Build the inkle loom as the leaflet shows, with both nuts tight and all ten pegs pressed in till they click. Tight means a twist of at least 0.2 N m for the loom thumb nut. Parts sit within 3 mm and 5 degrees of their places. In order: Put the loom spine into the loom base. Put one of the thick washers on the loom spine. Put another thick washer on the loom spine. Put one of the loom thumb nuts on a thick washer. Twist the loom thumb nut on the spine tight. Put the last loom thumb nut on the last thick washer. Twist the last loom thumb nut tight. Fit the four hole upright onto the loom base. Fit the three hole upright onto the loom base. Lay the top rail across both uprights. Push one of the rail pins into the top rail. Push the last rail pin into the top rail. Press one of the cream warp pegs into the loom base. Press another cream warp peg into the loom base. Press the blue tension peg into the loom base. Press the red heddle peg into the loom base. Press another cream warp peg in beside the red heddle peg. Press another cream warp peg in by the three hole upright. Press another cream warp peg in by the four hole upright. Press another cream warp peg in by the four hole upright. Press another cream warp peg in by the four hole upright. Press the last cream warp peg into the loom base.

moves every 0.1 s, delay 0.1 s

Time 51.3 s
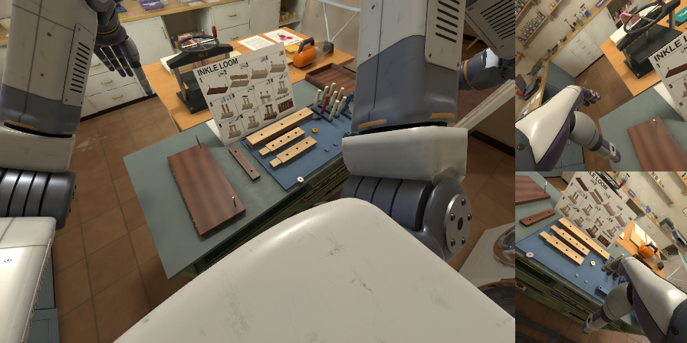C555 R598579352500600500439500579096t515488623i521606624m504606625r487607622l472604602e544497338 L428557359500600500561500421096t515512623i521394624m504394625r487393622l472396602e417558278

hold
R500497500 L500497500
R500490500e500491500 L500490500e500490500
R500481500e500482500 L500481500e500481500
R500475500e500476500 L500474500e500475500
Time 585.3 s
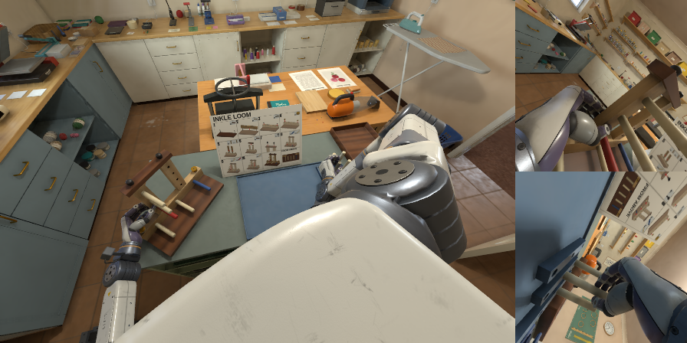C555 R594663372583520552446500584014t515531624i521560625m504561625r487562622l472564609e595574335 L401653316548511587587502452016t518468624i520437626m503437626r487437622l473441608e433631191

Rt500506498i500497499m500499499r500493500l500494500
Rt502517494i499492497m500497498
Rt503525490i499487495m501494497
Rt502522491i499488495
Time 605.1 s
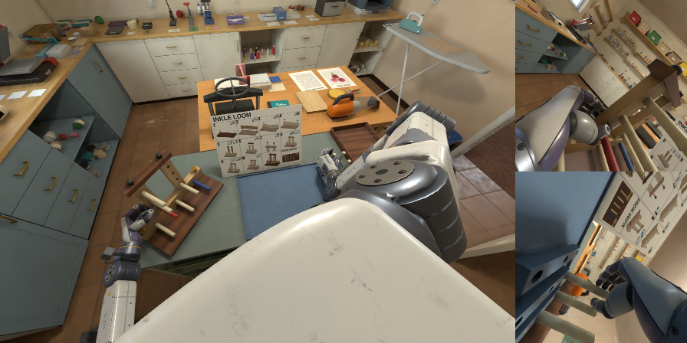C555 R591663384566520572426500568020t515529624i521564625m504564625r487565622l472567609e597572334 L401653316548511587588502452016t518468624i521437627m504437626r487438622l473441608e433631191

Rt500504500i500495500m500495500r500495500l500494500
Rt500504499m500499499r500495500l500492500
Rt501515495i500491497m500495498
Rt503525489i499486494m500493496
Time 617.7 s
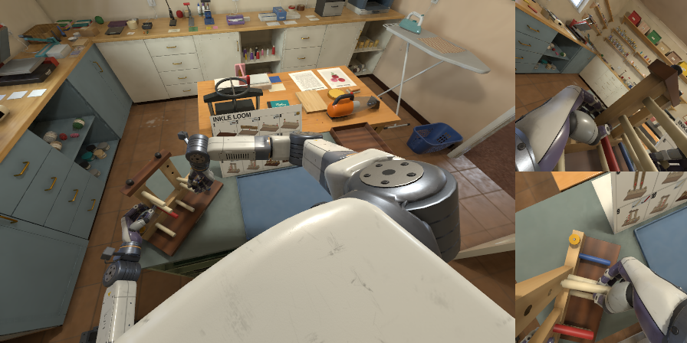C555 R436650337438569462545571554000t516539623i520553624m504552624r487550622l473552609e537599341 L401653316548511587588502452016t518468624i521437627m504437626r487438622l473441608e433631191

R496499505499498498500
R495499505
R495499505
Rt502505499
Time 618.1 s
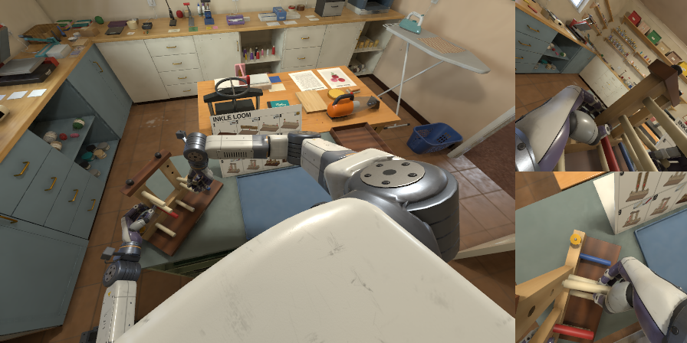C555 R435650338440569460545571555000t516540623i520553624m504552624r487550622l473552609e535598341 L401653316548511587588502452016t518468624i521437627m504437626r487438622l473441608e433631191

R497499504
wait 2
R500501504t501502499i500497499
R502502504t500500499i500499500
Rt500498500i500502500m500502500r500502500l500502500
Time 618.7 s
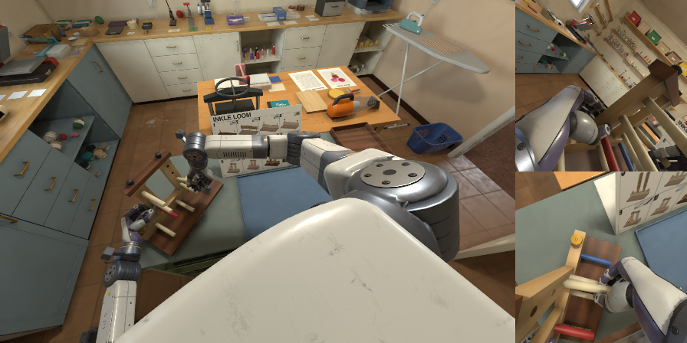C555 R435650338440569460545571555000t515539623i520553624m504552624r487550622l473552609e535598341 L401653316548511587588502452016t518468624i521437627m504437626r487438622l473441608e433631191

R501501503t500496500i500504500m500505500r500505500l500505500
R504501500t500490501i500511501m500512501r500512500l500516500
R509502497t501488500i501513500m500512501r500517501
R515502494t500490501i501510501r500512500
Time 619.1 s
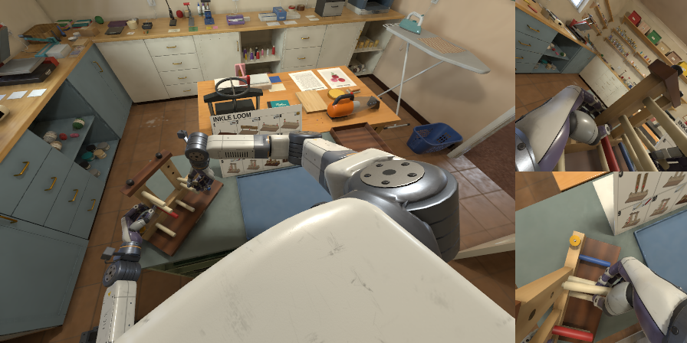C555 R436651338440569460545571555008t515534624i520558625m504557624r487555622l473558609e536599341 L401653316548511587588502452016t518468624i521437627m504437626r487438622l473441608e433631191

R517501492t500497500i501504500m500504501r500507500l500505500
R517500491500499500500
R515500491500497500500i500499500l500501500
R507497491499493500500e507495503
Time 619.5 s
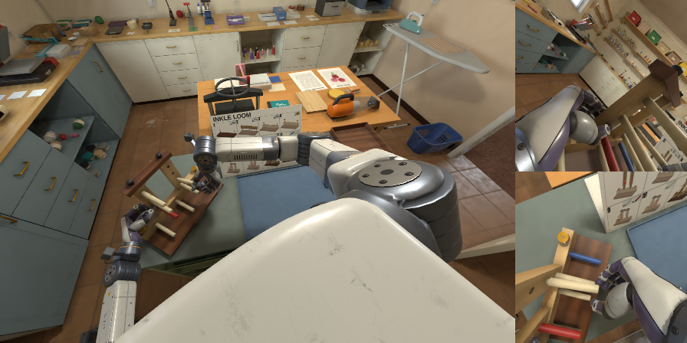C555 R444651335440569460545571555025t515527624i521567625m504566625r487567622l473569610e543599341 L401653316548511587588502452016t518468624i521437627m504437626r487438622l473441608e433631191

R499495491499490500500
R494495492499489500500
R494497493500490499500
R496498496500494499500
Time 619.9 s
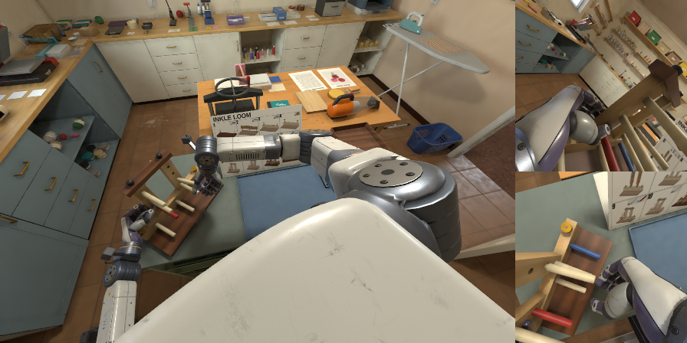C555 R444649331446569452537571560024t515527624i521566625m504566625r487568622l473569609e544598342 L401653316548511587588502452016t518468624i521437627m504437626r487438622l473441608e433631191

hold
hold
hold
R502496505
R504492509
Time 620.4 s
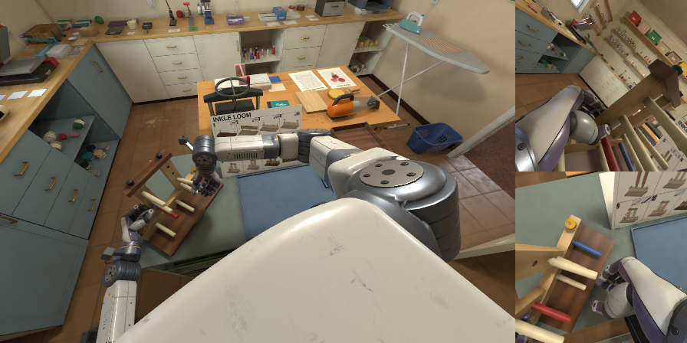C555 R444648330448569450535571561024t515527624i521566625m504566625r487568622l473569609e543597342 L401653316548511587588502452016t518468624i521437627m504437626r487438622l473441608e433631191

R504489511
R502491509
R498495507
R495500505
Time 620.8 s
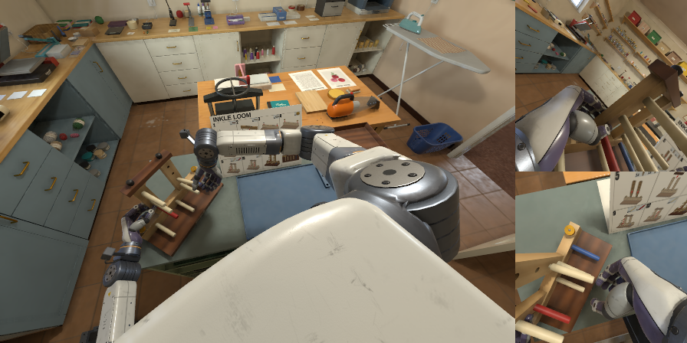C555 R445644333448569450535571561024t515527624i521566625m504566625r487568622l473569609e544595343 L401653316548511587588502452016t518468624i521437627m504437626r487438622l473441608e433631191

R493502503
R494502502
R495503500
R495504498
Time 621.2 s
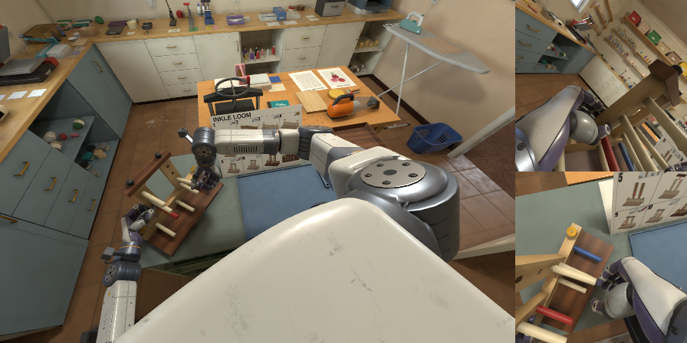C555 R444645334448569450536571561024t515527624i520566625m504566625r487568622l473569609e543595344 L401653316548511587588502452016t518468624i521437627m504437626r487438622l473441608e433631191

R495506496
R494506495i501501500
R494506495
R494506495
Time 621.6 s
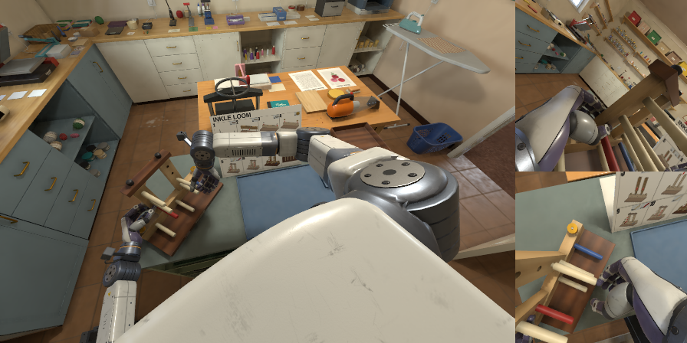C555 R443647332448569450536571561025t515527624i520567625m504566625r487568622l473569609e541596343 L401653316548511587588502452016t518468624i521437627m504437626r487438622l473441608e433631191

R495505498500500501500
Ri502500501
hold
hold
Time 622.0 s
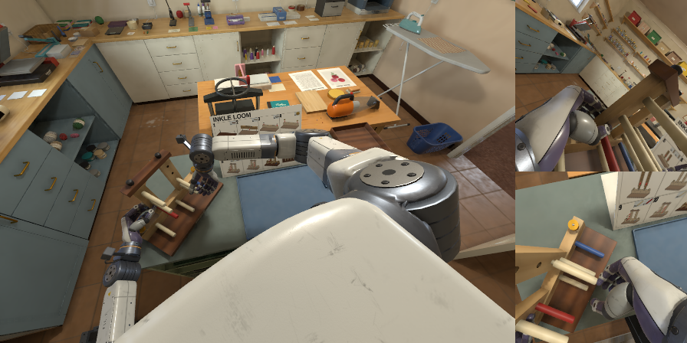C555 R442648330448569450535571561025t515527624i521567626m504566625r487568622l473569609e541598342 L401653316548511587588502452016t518468624i521437627m504437626r487438622l473441608e433631192

Ri501499500
R495499503
R492498504 L503509499
R490498506 L504509499
R489498507 L505509498
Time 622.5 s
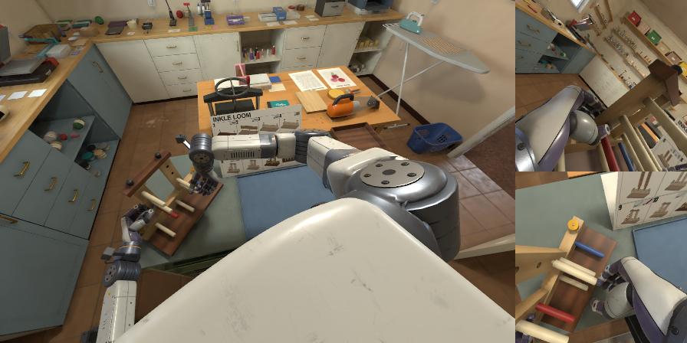C555 R442648330448569450536571561024t515527624i521566626m504566625r487568622l473569609e540597342 L401653316548511587588502452016t518468624i521437627m504437626r487438622l473441608e433631192

R488497507 L506509498
R488497506
R490497506i503500500 L506509497
R491497505
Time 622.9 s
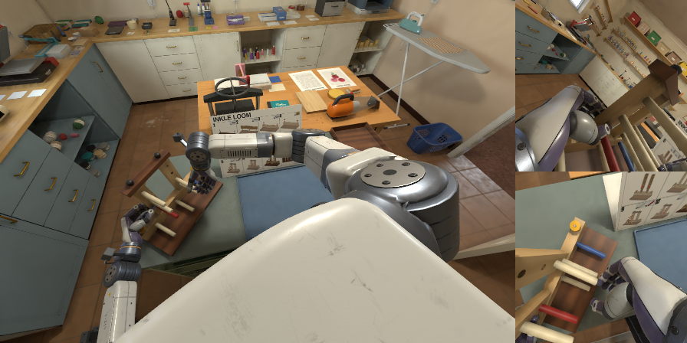C555 R440647331449570449536571561025t515527624i519567626m504566625r487568622l473569609e538597342 L401653316547511587588503452016t518468624i522437627m504436626r487437622l473441608e434631191

hold
hold
R493498503 L507509497
R494498502i504498499
R497498501 L506509498
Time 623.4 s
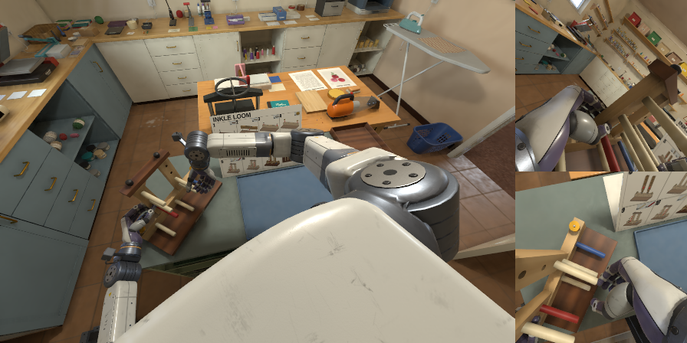C555 R439647332449570449537571560025t515527624i520568626m504566625r487568622l473569609e537597342 L401653316547511588588503452016t518467624i522436627m504436626r487436622l473441608e434631191

R503497499 L505509499
R512498497501499501500i504498500e514496504 L504509499
R524500497502497498500 L503508500
R540502504503493491500i499500500 L502508500
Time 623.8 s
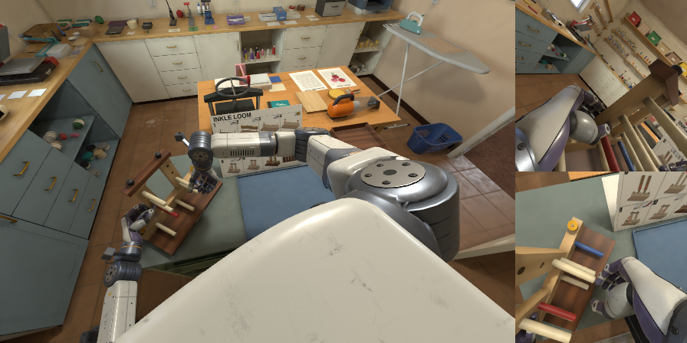C555 R442646331448569450536571561024t515527624i523566625m504566625r487568622l473569609e540596343 L401653316547511587588502452016t518467624i522436627m504436626r487437622l473441608e434631191

R552501511504488486500i497501500 L502508500
R558501518505486483500
R561502520506485481500
R562502519506485481500
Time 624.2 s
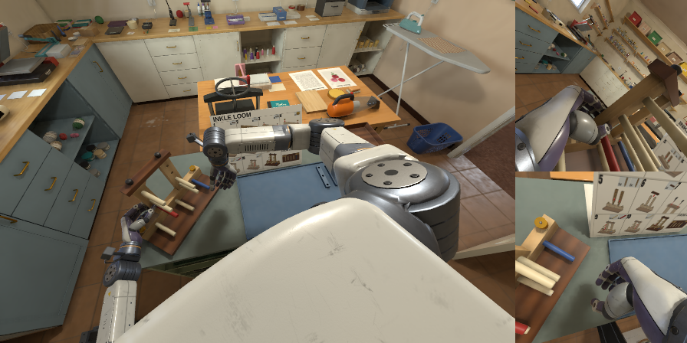C555 R461647334467579449537561570024t515527624i522566625m504566625r487568622l473569609e550591346 L401653316547511587588502452016t518468624i522437627m504436626r487437622l473441608e433631191

R562502517506484481500e526479505
R560502517506485481500
R560502517506485480500 L502509500
R558503517506485480500
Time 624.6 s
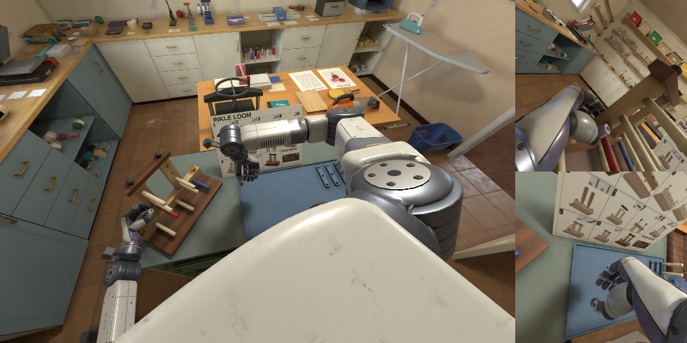C555 R491648343503589454534542584024t515527624i521566625m504566625r487568622l473569609e561584348 L401653316547511587588502452016t518468624i522437627m504437626r487437622l473441608e434631191

R558504518506485481500
R558505519506485481500
R559505518506485481500
R559505517506485480500e523487495
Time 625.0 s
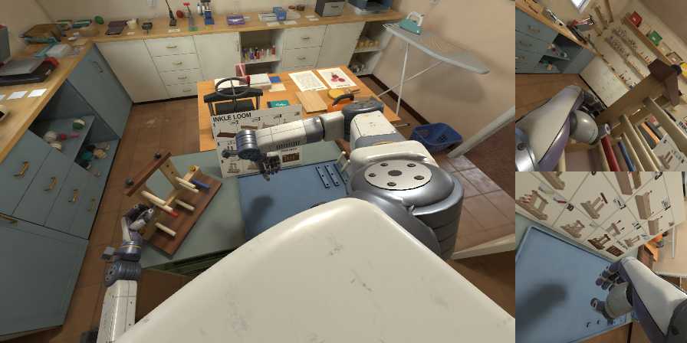C555 R516649350535587466525527593024t515527624i521566625m504566625r487568622l473569609e571578347 L401653316547511587588502452016t518468624i522437627m504437626r487437622l473441608e434631192

R559506516506485480500e524487494
R559505517506485481500e524488492
R560505517506485481500e526488490
R561506516507485481500
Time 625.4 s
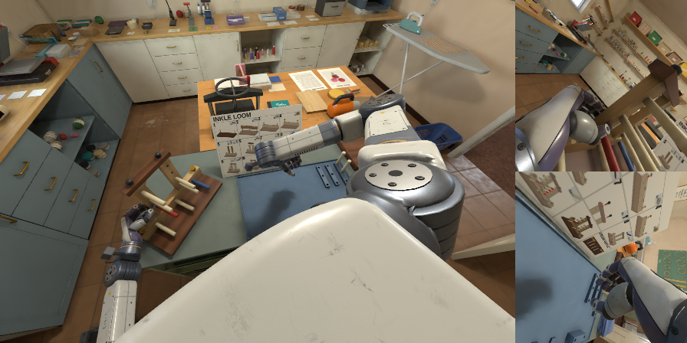C555 R538650356560578481512515598024t515527624i521567625m504566625r487568622l473569609e581573344 L401653316547511587588502452016t518468624i522437627m504437626r487437622l473441608e434631191

R562507515507485481500
R564507514506485481500
R563505515506486482500
R562505515506486482500
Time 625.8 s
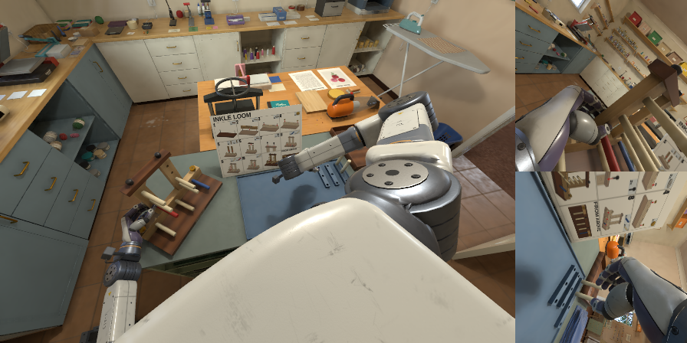C555 R567652364582557504492504600024t515527624i521567625m504566625r487568622l473569609e592569339 L401653316547511587588502452016t518468624i522437627m504437626r487437622l473441608e434631192

R561506515506485481500
R561507516506485481500
R560507517506485482500
R548506514505488486500
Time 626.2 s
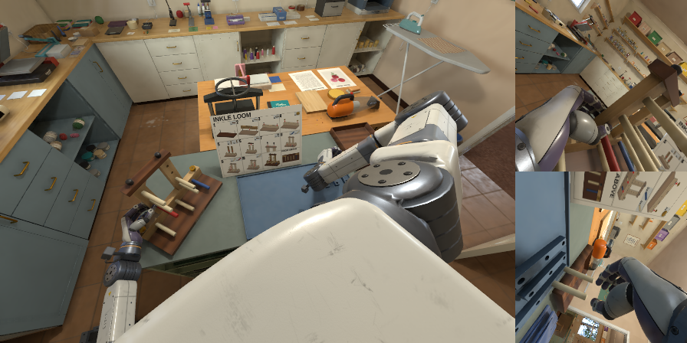C555 R590653370590536523475501597024t515527624i521567625m504566625r487568622l473569609e599566334 L401653316547511587588502452016t518468624i522437627m504437626r487437622l473441608e434631192

R535504510504491489500
R517503506502495494500e499501501
hold
hold
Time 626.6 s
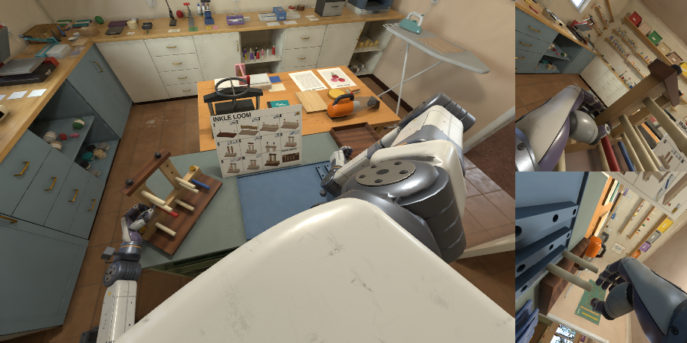C555 R605654375591520537462501592024t515527624i521567625m504566625r487568622l473569609e601566332 L401653316547511587588502452016t518468624i522437627m504437626r487437622l473441608e433631192

R499500501
hold
hold
R499503501
R499506501
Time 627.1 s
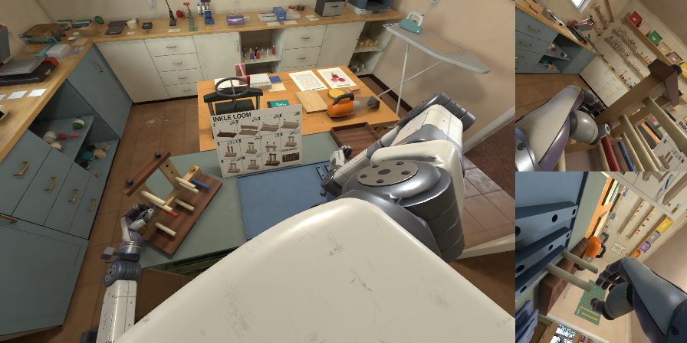C555 R605654375591520537462500592024t515527624i521567625m504566625r487568622l473569609e601566332 L401653316547511587588502452016t518468624i522437627m504437626r487437622l473441608e433631191

R499512502
R499515502
R499516502
R499515501
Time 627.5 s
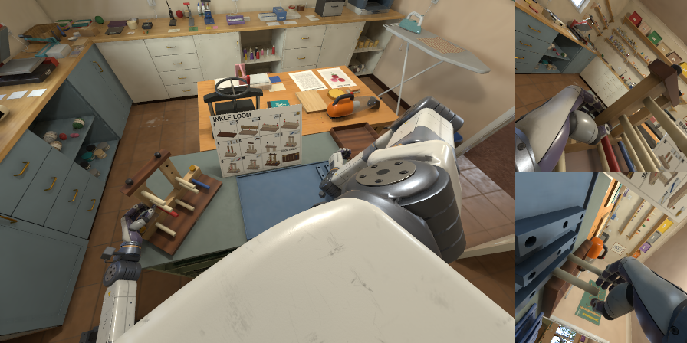C555 R605659375591520537462500592024t515527624i521567625m504566625r487568622l473569609e599569333 L401653316547511587588502452016t518468624i522437627m504437626r487437622l473441608e433631191

R500512501
R499508501
R499504501
hold
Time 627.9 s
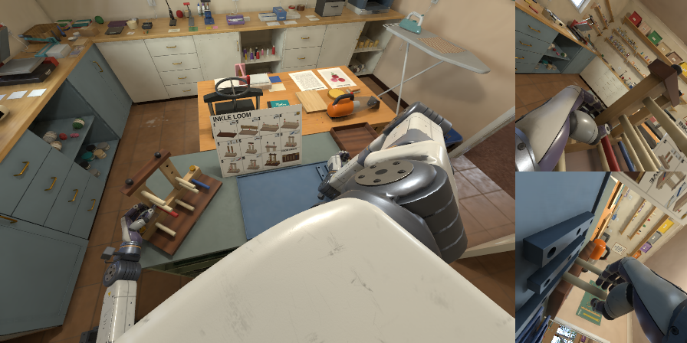C555 R605663375591520537462500593024t515527624i521567625m504566625r487568622l473569609e597573334 L401653316547511587588502452016t518468624i522437627m504437626r487437622l473441608e433631191

hold
hold
hold
R500500501
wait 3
Rt500510500i500491500m500495500r500494500l500495500
hold
Rt500506500i500496500m500495500r500494500l500495500
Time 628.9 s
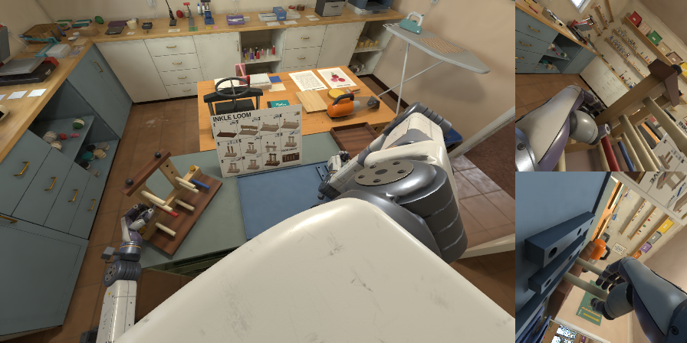C555 R606663375591520537462500593022t515528624i521565625m504566625r487567622l473568609e597573334 L401653316547511587588502452016t518468624i522437627m504437626r487437622l473441608e433631191

Rt500498500m500495500r500494500l500494500
Rt500504499i499497499m500499500r500494500l500493500
Rt502516494i499490497m500497498
Rt503528489i499485495m500495497
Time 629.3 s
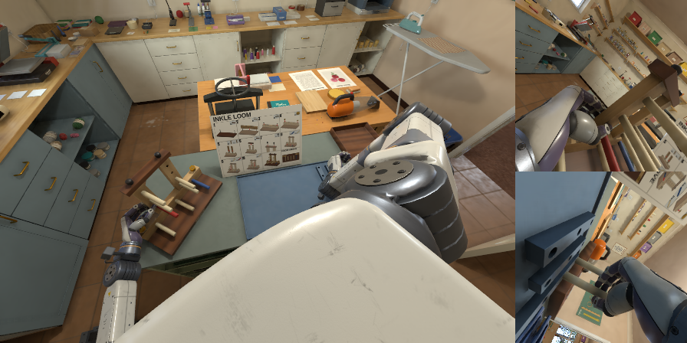C555 R606663375591520537462500593014t515532624i521561625m504560626r487558622l472560610e597573334 L401653316547511587588502452016t518468624i522437627m504437626r487437622l473441608e433631191

Rt503529487i499484494m500493496
Rt503526489
Rm500492496
R500497501t503523490
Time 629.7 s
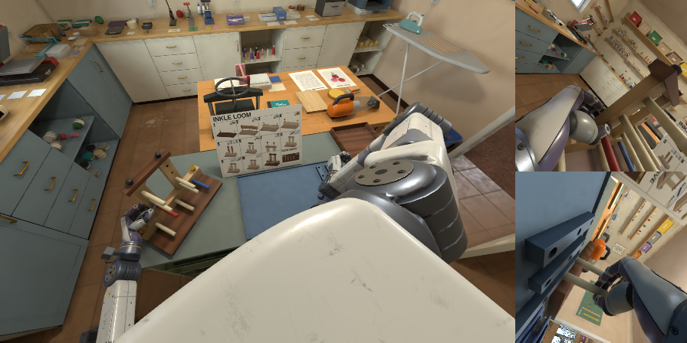C555 R606663375591520537462500593010t515537623i520561625m504562625r487556622l472558609e597573334 L401653316547511587588502452016t518468624i522437627m504437626r487437622l473441608e433631191

R500494501t503523491m500492497
R500489501t503522491i500484494
R498485501t503521491m501493497
R494480500500501501500t503520492i500485495
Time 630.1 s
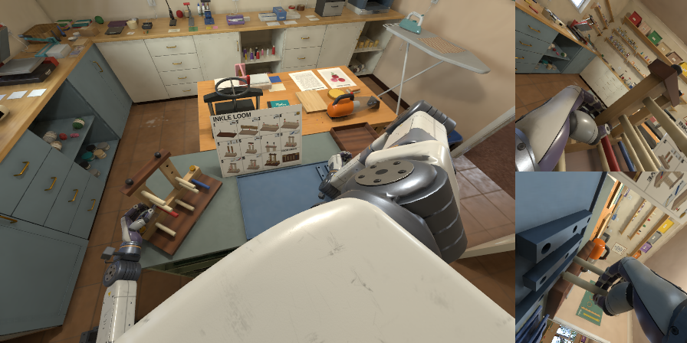C555 R606661375591520537462500592010t515536623i520561625m504562625r487556622l472558609e598571333 L401653316547511587588502452016t518468624i522437627m504437626r487437622l473441608e433631191

R486479498499503504500t502519493
R468481494497507509500i499486495
R449486491495511514500t502518493
R436489488493514518500
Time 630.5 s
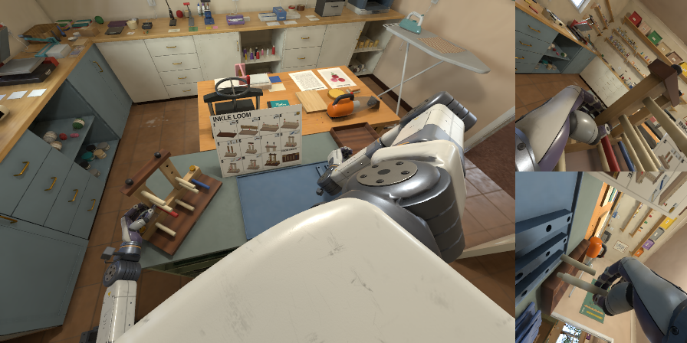C555 R600653374591526533466500594010t515536623i521560626m505562625r487556622l472558609e601565332 L401653316547511587588502452016t518468624i522437627m504437626r487437622l473441608e433631191

R434491487493515519500e485502513
R436492487493515519500
R436494487493515519500
R436495486493515519500
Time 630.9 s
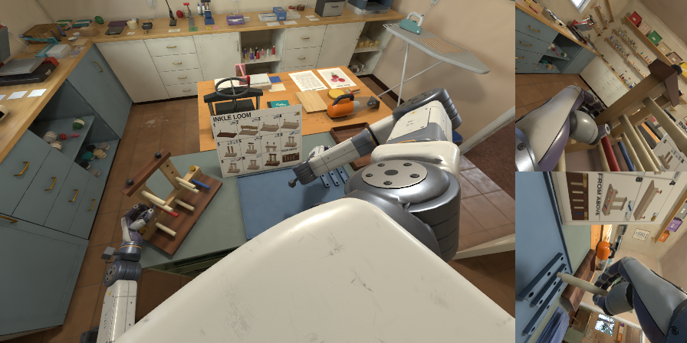C555 R575650367585551512485502599010t515536623i521560625m505562625r487556622l472558609e597566336 L401654316547511587588502452016t518468624i522437627m504437626r487437622l473441608e434631192

R436495486493515519500
R436494487493515519500
R436493487492515519500e473508515
R438493487492515519500e473506514
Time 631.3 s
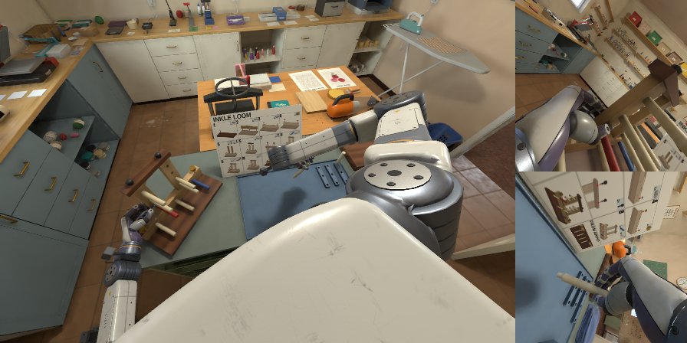C555 R549648360568572490504511599010t515536623i521560625m505561625r487556622l472558609e588570342 L401654316547511587588502452016t518468624i522437627m504437626r487437622l473441608e434631192

R439493488493515519500
R439494487493515519500
R438495486493515519500
R439496486493515519500
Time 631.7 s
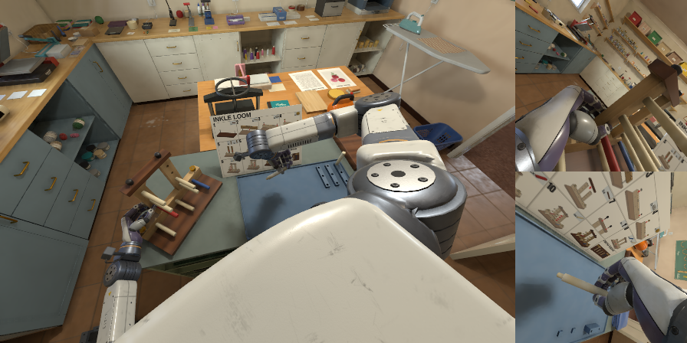C555 R526646354546584472518522596010t515536623i521560625m505561625r487556622l472558609e577573346 L401653316547511587588502452016t518468624i522437627m504437626r487437622l473441608e434631192

R439496486493515520500e476509506
R439496486493515520500
R437495486493515520500
R437495485493515519500
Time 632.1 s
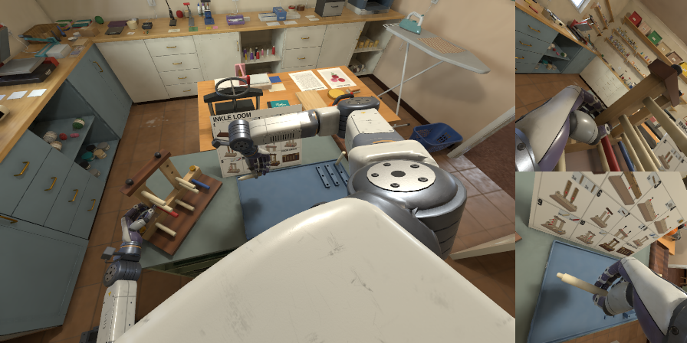C555 R497644346511589456530539587010t515536623i521560625m505561625r487556622l472558609e566578349 L401653316547511587588502452016t519468624i522437627m504437626r487437622l473441608e433631192

R437494485493515520500
R438496484493515520500
R440498484493515519500e476516497
R439499485493514519500e474516496
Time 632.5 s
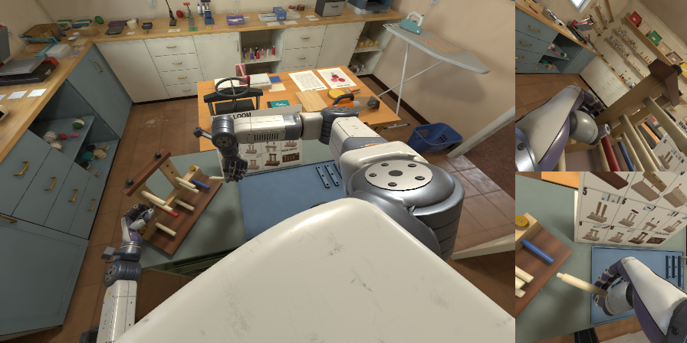C555 R474641340482584449534554577010t515536623i521560625m505561625r487556622l472558609e556585348 L401653316547511587588502452016t519468624i522437627m504437626r487437622l473441608e434631192

R442499488494513517500
R452500495496509512500
R465500503498505507500
R478500507
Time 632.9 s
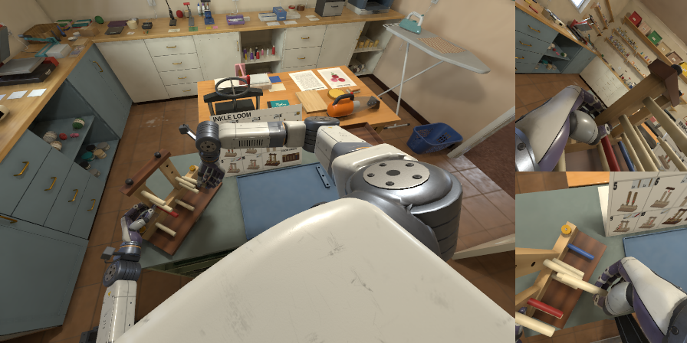C555 R449640334453571447532569565010t515536623i521560625m505561625r487556622l472558609e545591346 L401653316547511587588502452016t519468624i522437627m504437626r487437622l473441608e433631191

R487500506t503518494m500494498
R494500505
hold
hold
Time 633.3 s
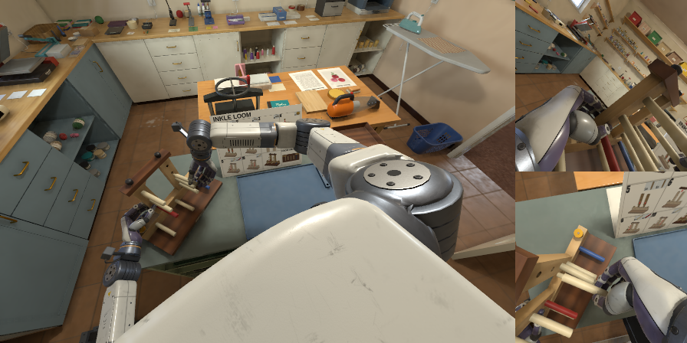C555 R441639335449569448531571563010t515536624i521560625m504561625r487556622l472558609e540591346 L401653316547511587588502452016t519468624i522437627m504437626r487437622l473441608e433631191

Rt502517494
Rt502516494
hold
Rt502515494i499487495
R499502501
hold
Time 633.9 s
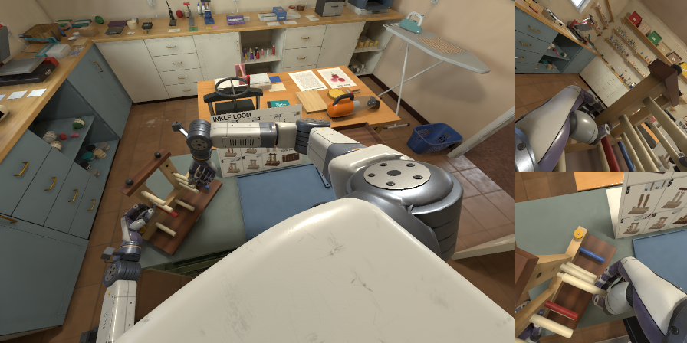C555 R441639336449569448531571563010t515535624i521560625m504561625r487556622l472558609e540591346 L401653316547511587588502452016t519468624i522437627m504437626r487437622l473441608e433631191

Rt503518494i499487495
Rt503520493i499486495
Ri499485494m500494497r500499500
hold
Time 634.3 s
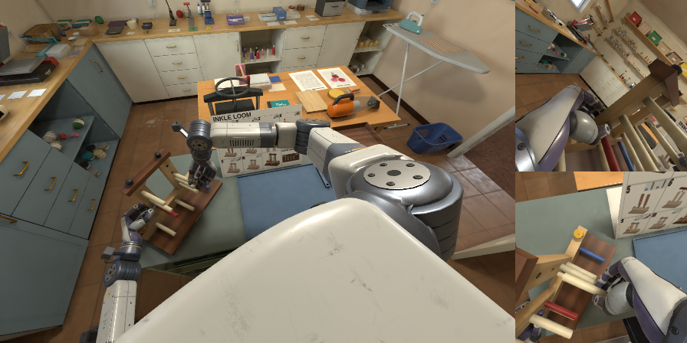C555 R441640336449569448531571563010t515535624i520560625m504561625r487556622l472558609e540591346 L401653316547511587588502452016t519468624i522437627m504437626r487437622l473441608e433631191

R498501502
R496501503499501500500
R494500504
R494500504500501500500
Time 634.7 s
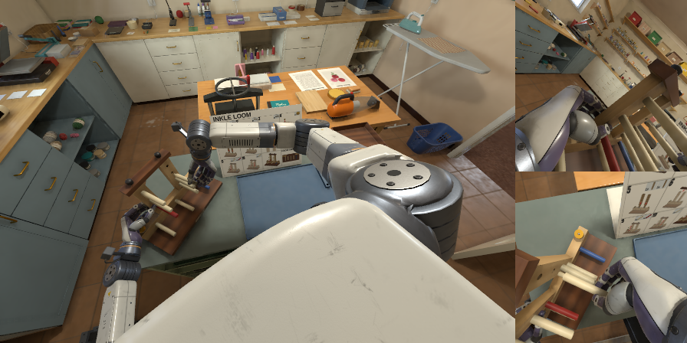C555 R440640336449568448532571563010t515535624i520560625m504560625r487555622l472558609e540591346 L401653316547511587588502452016t519468624i522437627m504437626r487437622l473441608e433631191

R495500503
hold
hold
R499500502
Rt502519493m500495498
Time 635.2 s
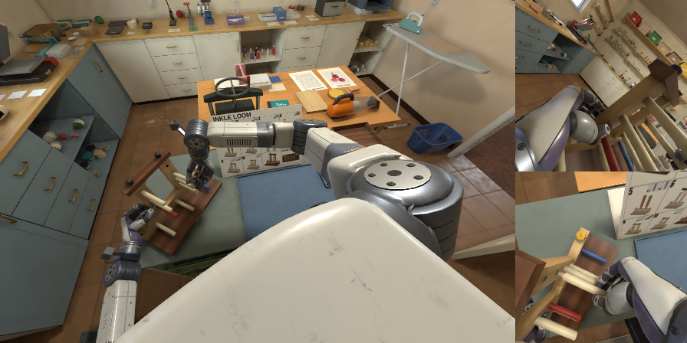C555 R439640337448569449532571563010t515535624i520560625m504560625r487555622l472558609e538591346 L401653316547511587588502452016t519468624i522437627m504437626r487437622l473441608e433631191

hold
hold
R499500501
R499499501
R498499502
